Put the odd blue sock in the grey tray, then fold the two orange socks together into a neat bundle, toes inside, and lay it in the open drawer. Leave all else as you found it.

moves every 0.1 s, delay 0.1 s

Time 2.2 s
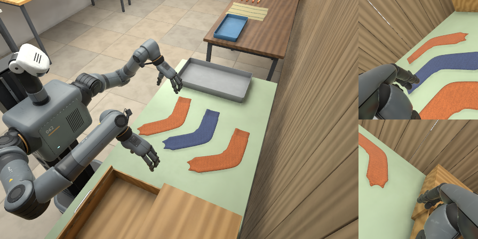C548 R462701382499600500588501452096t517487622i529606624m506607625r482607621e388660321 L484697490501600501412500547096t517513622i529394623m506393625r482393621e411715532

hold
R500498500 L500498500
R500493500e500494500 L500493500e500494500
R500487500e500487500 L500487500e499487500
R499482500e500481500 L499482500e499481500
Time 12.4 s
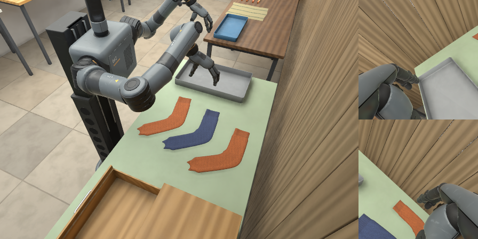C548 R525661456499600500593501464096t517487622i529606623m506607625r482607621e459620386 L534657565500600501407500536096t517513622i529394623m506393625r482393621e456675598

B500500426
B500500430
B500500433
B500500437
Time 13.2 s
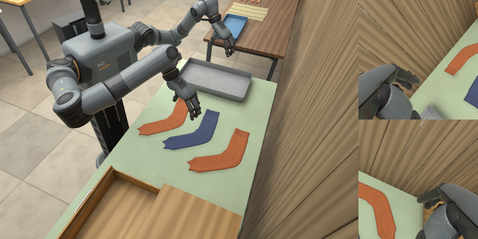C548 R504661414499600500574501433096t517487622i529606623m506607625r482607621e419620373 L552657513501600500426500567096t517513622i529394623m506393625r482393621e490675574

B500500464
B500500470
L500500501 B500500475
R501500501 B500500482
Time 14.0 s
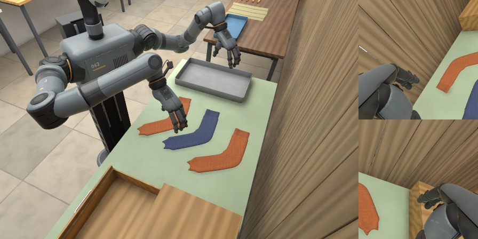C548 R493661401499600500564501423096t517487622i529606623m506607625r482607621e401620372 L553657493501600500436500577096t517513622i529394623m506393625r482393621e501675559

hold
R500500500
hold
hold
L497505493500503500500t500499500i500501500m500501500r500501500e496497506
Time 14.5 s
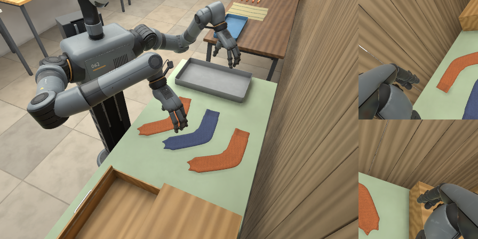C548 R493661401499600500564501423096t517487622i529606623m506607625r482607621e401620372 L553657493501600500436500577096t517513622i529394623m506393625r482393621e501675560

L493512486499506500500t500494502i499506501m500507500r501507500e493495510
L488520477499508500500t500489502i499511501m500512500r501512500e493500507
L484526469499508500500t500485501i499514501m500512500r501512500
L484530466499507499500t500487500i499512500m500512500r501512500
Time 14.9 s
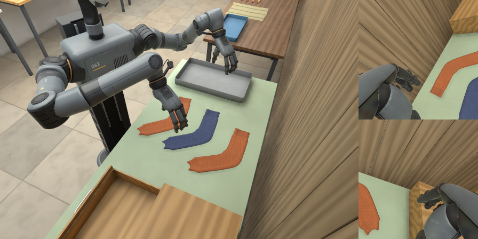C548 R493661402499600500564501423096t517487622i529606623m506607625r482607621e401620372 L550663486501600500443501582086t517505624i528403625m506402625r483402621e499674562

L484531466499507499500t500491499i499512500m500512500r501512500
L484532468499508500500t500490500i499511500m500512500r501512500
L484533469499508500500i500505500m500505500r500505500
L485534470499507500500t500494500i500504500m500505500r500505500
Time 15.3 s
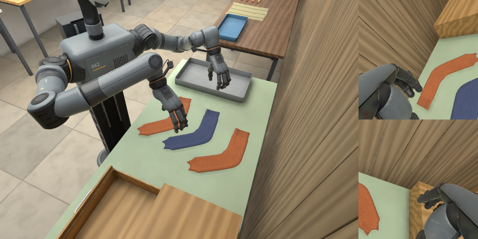C548 R493661401499600500564501423096t517487622i529606623m506607625r482607621e401620372 L543678471501600499453501588057t517491624i527418625m506416625r484417621e498677562

L486535470498507500500t499500500i500501500m500501500
L487536471498507500500t500494500i500505500m500503500
L487538473499508499500t500499500i500501500
L488539475499508499500t500494500i500503500m500502500
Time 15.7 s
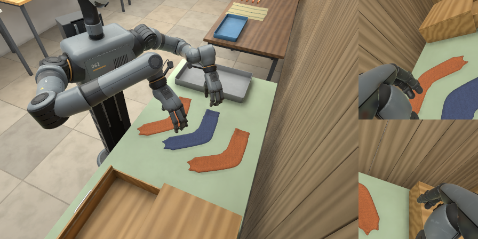C548 R493661401499600500564501423096t517487622i529606623m506607625r482607621e401620372 L536696456501600498465503594048t517485624i526422625m506419625r484420621e498680559

L488540477499507500500t500501500i500499500
L490542479498507500500
L491542481498508500500
L493537486499508499500
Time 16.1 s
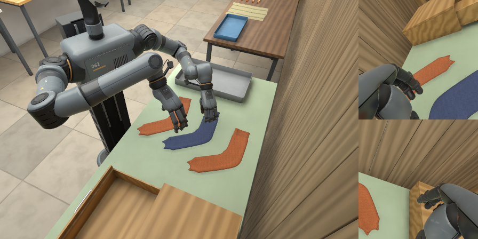C548 R493661401499600500564501423096t517487622i529606623m506607625r482607621e401620372 L531714447500600496476504597049t517485624i526421625m506420625r484420621e497684555

L496531490499507499500
L497523494499507500500
L498515496499507500500
L499507498
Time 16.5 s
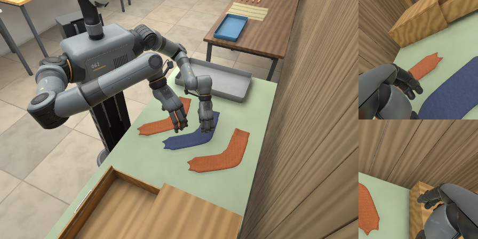C548 R493661401499600500564501423096t517487622i529606623m506607625r482607621e401620372 L529725443500600495487505599049t517486624i526421625m506420625r484420621e497686553

L500502500
hold
hold
L500512500
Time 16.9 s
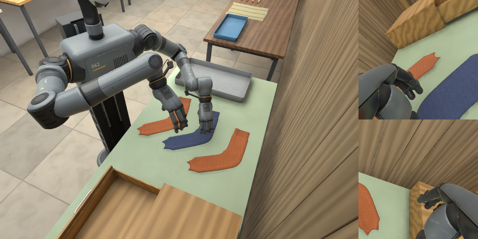C548 R493661401499600500564501423096t517487622i529606623m506607625r482607621e401620372 L529725443500600495488505599049t517486624i526421625m506420625r484420621e497686554

L500525501
L500529501
L500526501
L500520501
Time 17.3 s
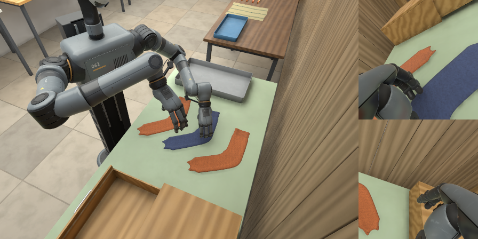C548 R493661401499600500564501423096t517487622i529606623m506607625r482607621e401620372 L530736444500600495488505599049t517486624i526421625m506420625r484420621e495689553

L500514500
L500507500
hold
hold
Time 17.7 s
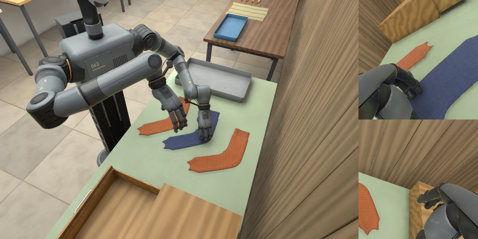C548 R492661402500600500564500423096t517487622i529606623m506607625r482607621e401620372 L529739444501600495488505599049t516486624i526421625m506420625r484420621e494689552

hold
hold
L500505501499501500500
hold
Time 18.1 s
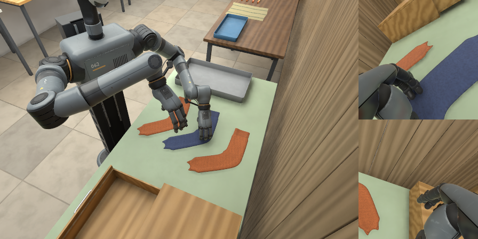C548 R492661402499600500564501423096t517487622i529606623m506607625r482607621e401620372 L529739444501600496488505599049t517486624i526421625m506420625r484420621e494689552

Lt500499500i500501500m500501500r500501500
L501505500t500498500r501506500
L501504499t501490499i500505499m500503499
L501503499t501483498i499509499m500505499r500505500
L501503498t501480497i499510499m500506499r500503500
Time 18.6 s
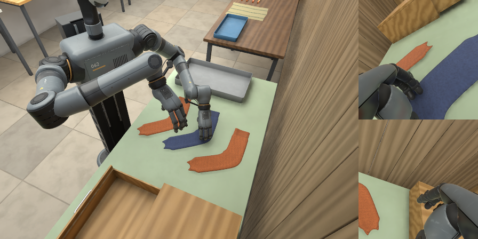C548 R493661402499600500564501423096t517487622i529606623m506607625r482607621e401620372 L530739443501600496488504599044t517483623i526424624m506422624r485425621e495689552

Lt501484497i499509499m500506499r500504500
L500502498t501488498i499508499m500507500r501506500
Lt501492499i499507499m500506500r501506500
L499501499t500494499i500506499m500506500r501506500
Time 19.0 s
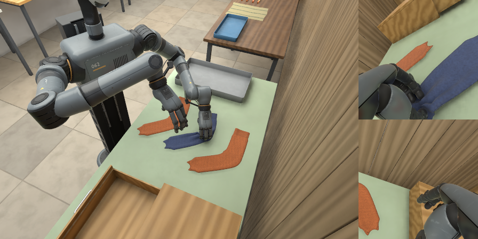C548 R493661401499600500564501423096t517487622i529606623m506607625r482607621e401620372 L530739442501600495489505599015t518464620i525435623m506430623r485431621e495690552

L500501499t500495499i500506499m500505499r500505500
Lt500495499i500505499m500505500r500505500
L500500499i500505499m500504500r500504500
L500500498t500496499m500504500r500504500
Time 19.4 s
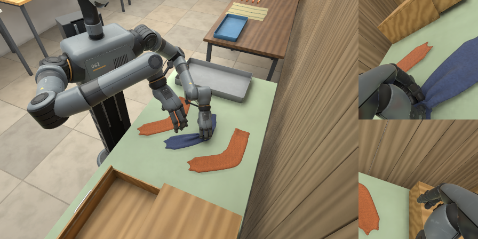C548 R493661401499600500564501423096t517487622i529606623m506607625r482607621e401620372 L530739442501600495489505599005t518459620i525440622m506436623r486437621e495690551

L500501498t500495498i500505499m500504499r500503500
Lt501494498i500505499r500503500
L500500499i500505499m500503500
L500500498t501493498r500502500
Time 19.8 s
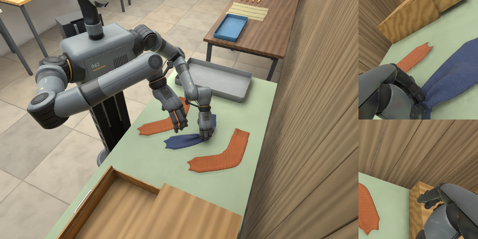C548 R493661402499600500564501423096t517487622i529606623m506607625r482607621e401620372 L530739441501600495489505599003t518459620i525442623m506439623r486441621e495690551

Li500506499m500503500
Lt501492497r500502500
L500499500t501491497i499507498m500503499
L500498500r500502500
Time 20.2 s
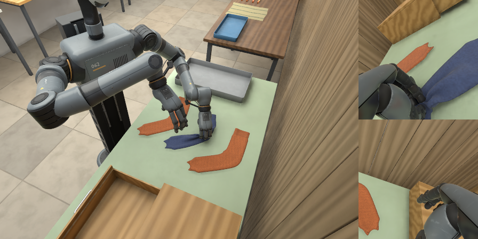C548 R493661402499600500564501423096t517487622i529606623m506607625r482607621e401620372 L530739441501600495489505599002t518459621i525442623m506441623r487443621e495690550

L500493499m500503499
L501486499t501490497i499507498
L501477500m500504499
L500467500i499508498r500501500
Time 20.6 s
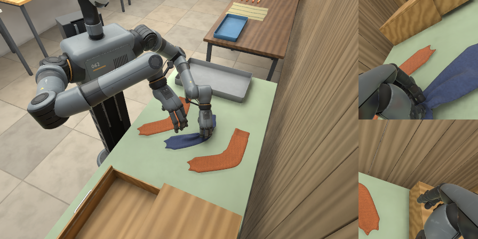C548 R493661401499600500564501423096t517487622i529606623m506607625r482607621e401620372 L530733441501600495489505599001t518459621i525442624m506441624r487444621e497689551

L500461500t501490496i499509497r500502500
L500461500t501489496m500505499
L500468500
L500477500i499509497
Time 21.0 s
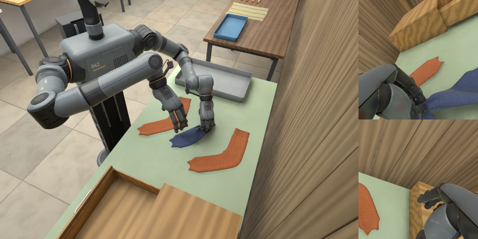C548 R493661401499600500564501423096t517487622i529606623m506607625r482607621e401620372 L530717441501600495488505599001t518459622i524442624m506442624r487446621e501684552

L500487500t501488496r500501500
Li499510497
Lm500505498
Lt501487495r500501500
Li499510496
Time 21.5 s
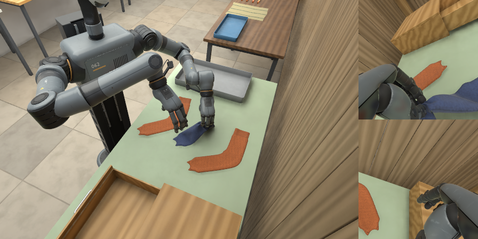C548 R493661401499600500564501423096t517487622i529606623m506607625r482607621e401620372 L530714441501600495489505599000t518459622i524443625m506442624r487448621e502683552

Lm500505498
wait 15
L501490502499499500500e497501501
L502478506497498500500
L505466513496498500500
L508458520497499499500
